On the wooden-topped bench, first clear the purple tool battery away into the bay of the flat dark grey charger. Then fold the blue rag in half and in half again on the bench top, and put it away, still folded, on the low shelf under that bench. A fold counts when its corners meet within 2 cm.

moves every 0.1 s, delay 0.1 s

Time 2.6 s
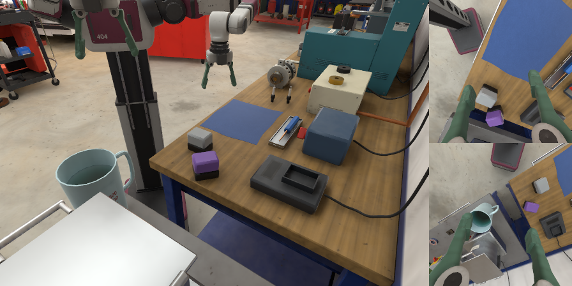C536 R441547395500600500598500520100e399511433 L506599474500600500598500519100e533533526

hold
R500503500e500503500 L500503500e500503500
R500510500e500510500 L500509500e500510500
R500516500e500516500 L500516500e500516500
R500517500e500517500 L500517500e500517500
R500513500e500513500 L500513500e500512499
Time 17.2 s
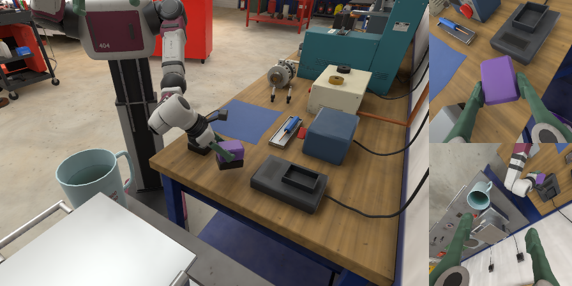C536 R447523394515595472599484500100e397502441 L513620404565575515522500402057e467590455

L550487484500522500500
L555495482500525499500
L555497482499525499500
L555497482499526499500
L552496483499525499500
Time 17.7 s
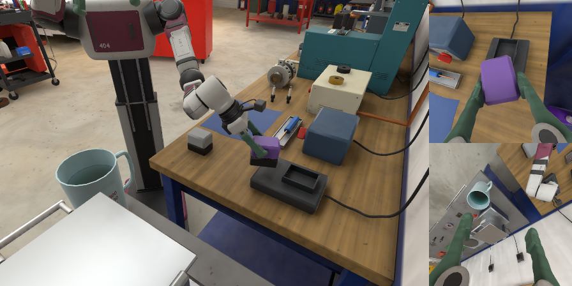C536 R447523394515595472599484500100e397502441 L540612395565575489483501402057e484587457

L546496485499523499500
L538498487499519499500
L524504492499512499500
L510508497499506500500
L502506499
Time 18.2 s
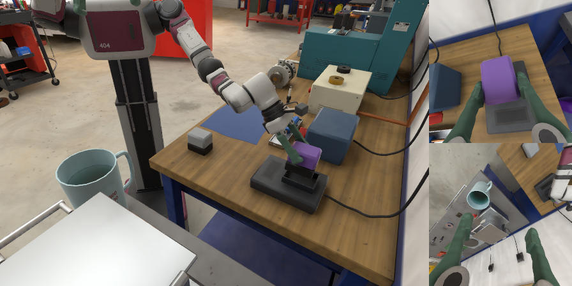C536 R447523394515595471599484500100e397502441 L563613388557575465447500415057e498577458

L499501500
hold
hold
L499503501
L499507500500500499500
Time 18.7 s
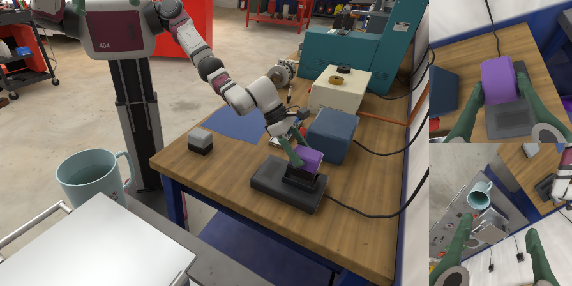C536 R447523394515595472599484500100e397502441 L564615387556575464446500416057e498577458

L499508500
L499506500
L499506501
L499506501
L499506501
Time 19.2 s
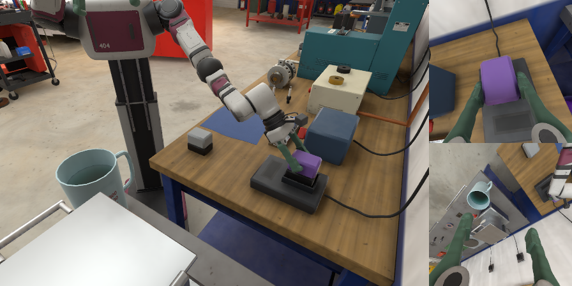C536 R447523393515595472599484500100e397502441 L564619387556574464446500416057e497577457

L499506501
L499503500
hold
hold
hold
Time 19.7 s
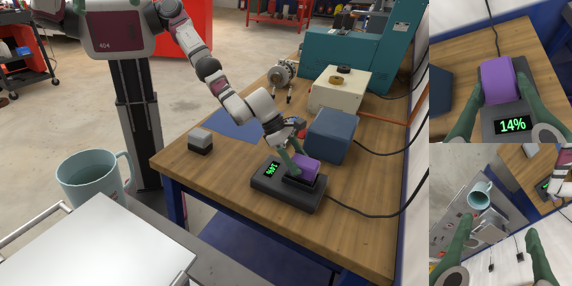C536 R447523394515595471599484500100e397502441 L564622387557574464446500416057e496577456

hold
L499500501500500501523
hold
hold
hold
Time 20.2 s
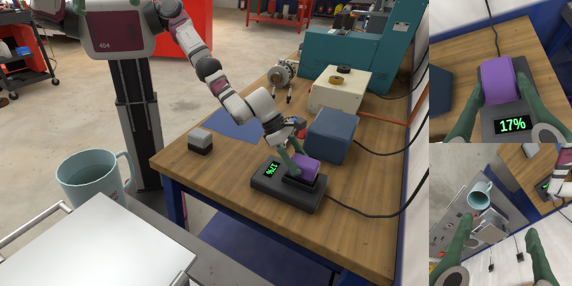C536 R447523394515595471599484500100e397502441 L564622387556574464446500416057e496577456

L500500500
hold
hold
hold
L499498501500500500520
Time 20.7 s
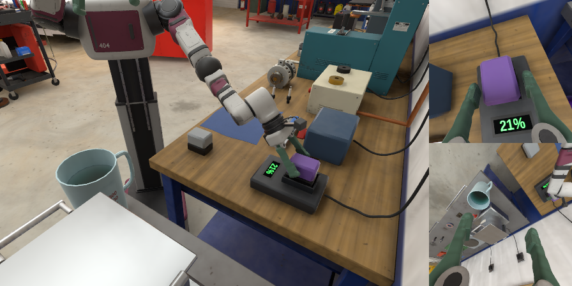C536 R447523394515595471599484500100e397502441 L564622387556574464446500416080e496576456

L493491504
L487483509
L486475512499499497500
L493463515495497491500
L501454517489495484500
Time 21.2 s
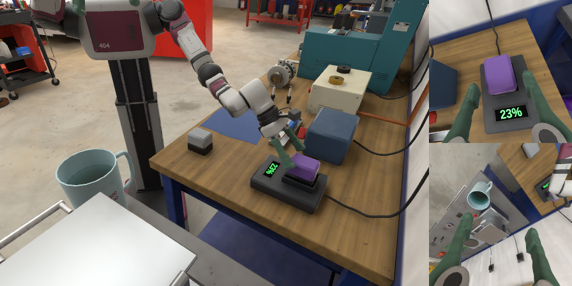C536 R447523394515595472599484500100e397502441 L559613391559571463447500415089e498588466

L511452514485494478500
L515453510482495474500
L509451508481498471500
L498450507481502470500
L484450505482506470500
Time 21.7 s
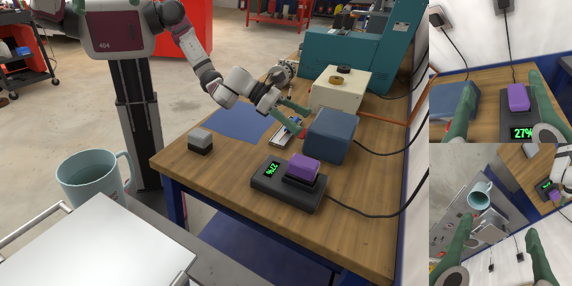C536 R447523394515595472599484500100e397502441 L563589398583531453452496412100e499596476

L470452504484510470500
L457459503487515471500
L447468502491518472500
L440480501495520473500
L440491500499520476500
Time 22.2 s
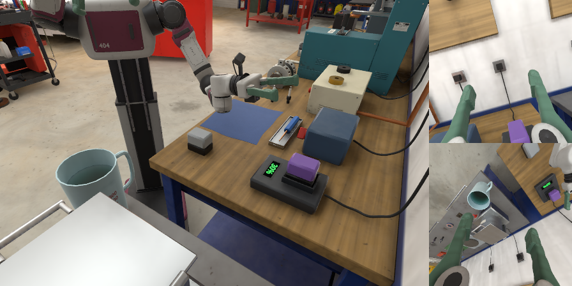C536 R447523394515595472599484500100e397502441 L545566400571472436434504425100e497604490

L450499499502516481500
L465503499503512487500
L482503499
hold
hold
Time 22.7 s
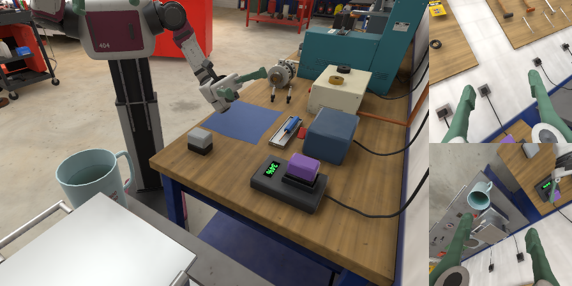C536 R447523394515595471599484500100e397502441 L522564400543456421422526443100e497608500

L500500500500501499500
hold
hold
hold
L498498498500502500500
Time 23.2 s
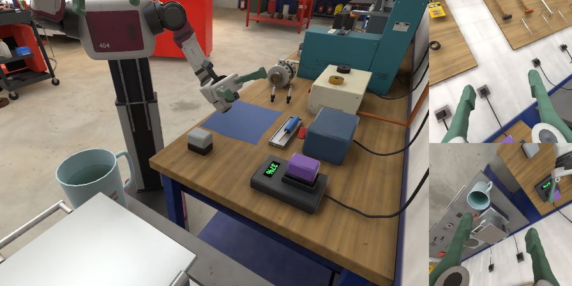C536 R447523394515595471599484500100e397502441 L522564400542456421421526444100e498608501

L494495495500505500500
L489490491501510501500
L483486488502514501500
L477484487502518501500
L472482487504522501500
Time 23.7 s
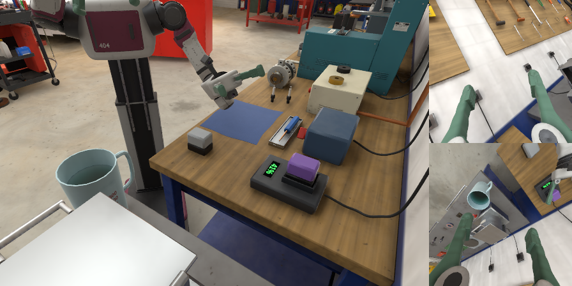C536 R447523394515595471599484500100e397502441 L516559396527458414412526459100e502604498

L467482488507525500500e521482494
L461483491509527500500e523478494
L458487496513527500500
L456490502517528499500
L457495509520527498500
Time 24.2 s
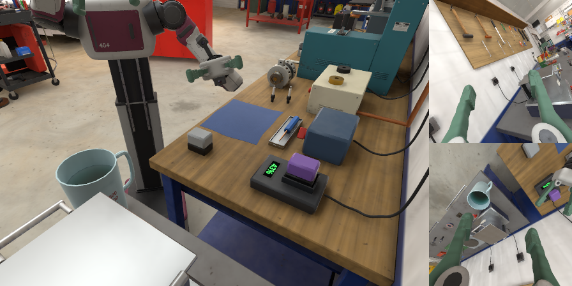C536 R447523394515595472599484500100e397502440 L498552391488471405404528504100e511595495

L460501516523524496500
L466507523527521495500
L474513529529517493500
L483516534530513491500
L491517537531508490500
